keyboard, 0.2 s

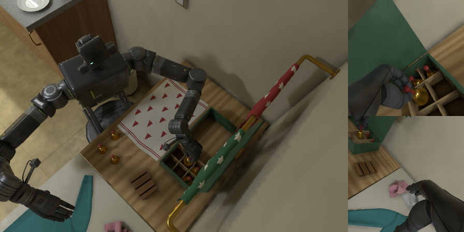R -382 990 69, 0 100 0, 90 0 -44, 96, tips 15 -12 123, 21 106 124, 4 106 125, -13 107 122, -28 104 102. L 159 1147 298, 4 100 -3, -74 5 67, 3, tips 15 -37 124, 23 -58 125, 6 -52 125, -10 -43 56, -22 -41 51. Base. Camera 2052, 6 91 41, 100 -7 0

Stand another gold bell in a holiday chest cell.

L> f5 x3
